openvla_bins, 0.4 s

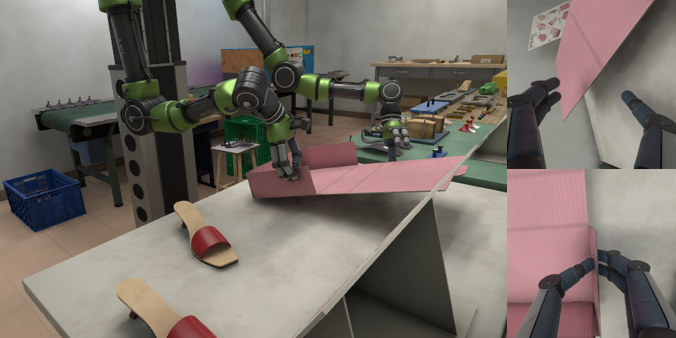R 100 12 859, 29 95 15, -57 30 -77, 0, tips 0 -2 142, 12 11 145, -12 10 145. L 413 -35 990, -15 67 -73, 10 74 66, 90, tips 0 54 145, 12 -53 147, -12 -53 147. Base. Camera 1213, -4 -94 -34

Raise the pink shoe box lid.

129 130 128 130 127 130 0 128 128 128 128 128 128 128 128 128 124 136 115 116 131 131 181 128 128 128 128 128 128 128 128 128 128 128 128
